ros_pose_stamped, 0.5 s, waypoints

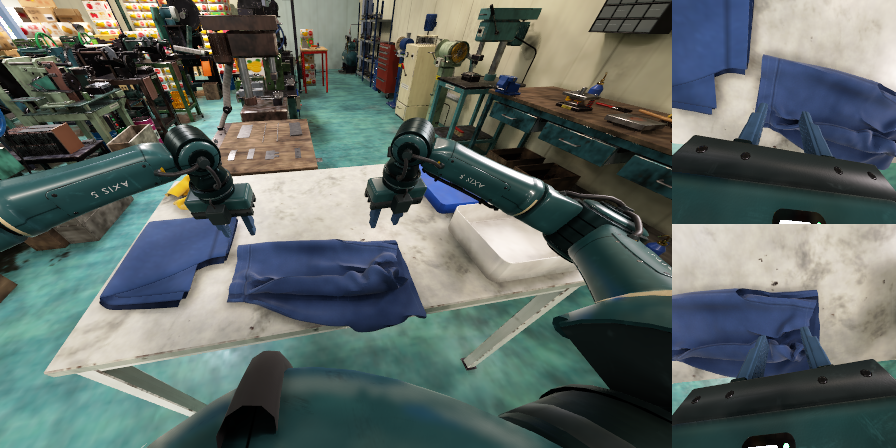R 470 -238 157, 19 1 -98, -3 -100 -2, 45. L 523 95 158, 18 -5 -98, -17 -99 2, 45. Base. Head -15 42. Camera 110 -22 510, 72 -19 -67, -26 -97 0
right_pose: {position: {x: 0.4702, y: -0.2375, z: 0.1568}, orientation: {x: -0.995, y: 0.018, z: -0.093, w: 0.007}}
right_gripper: {position: 0.0453}
left_pose: {position: {x: 0.5234, y: 0.0948, z: 0.1581}, orientation: {x: 0.992, y: -0.082, z: 0.092, w: 0.016}}
left_gripper: {position: 0.0449}
base: {forward: 0.0000, left: 0.0000, turn_left: 0.000}
head: {pan: -0.262, tilt: 0.734}

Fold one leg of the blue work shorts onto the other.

right_pose: {position: {x: 0.4813, y: -0.2724, z: 0.1818}, orientation: {x: -0.992, y: 0.008, z: -0.129, w: 0.010}}
right_gripper: {position: 0.0443}
left_pose: {position: {x: 0.5414, y: 0.1218, z: 0.1839}, orientation: {x: 0.987, y: -0.090, z: 0.128, w: 0.024}}
left_gripper: {position: 0.0445}
base: {forward: 0.0005, left: 0.0000, turn_left: 0.000}
